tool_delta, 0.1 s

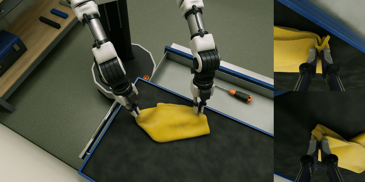R -45 746 319, 27 93 -26, 69 0 72, 4. L 200 768 336, 2 94 -35, 100 1 8, 7. Camera 1766, -5 88 48, 100 5 0

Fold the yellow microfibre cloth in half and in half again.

R500500500500500500496 L502496504500500500499
